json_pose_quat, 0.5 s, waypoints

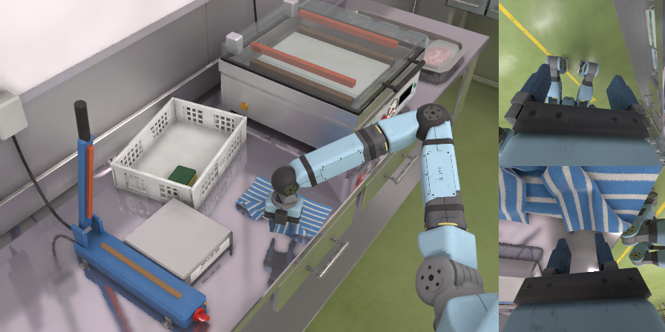R 351 -633 892, 0 0 -100, -91 41 0, 42. L 575 -14 1031, 0 0 -100, 0 -100 0, 94. Camera 609 420 2071, -11 -74 -66, -99 15 1
{"right": {"position": [0.351, -0.633, 0.892], "rotation": [0.003, -0.545, 0.838, 0.001], "gripper": 0.042}, "left": {"position": [0.575, -0.014, 1.031], "rotation": [0.000, -1.000, 0.000, 0.000], "gripper": 0.094}}

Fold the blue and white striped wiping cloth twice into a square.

{"right": {"position": [0.348, -0.635, 0.869], "rotation": [0.003, -0.531, 0.848, 0.001], "gripper": 0.038}}
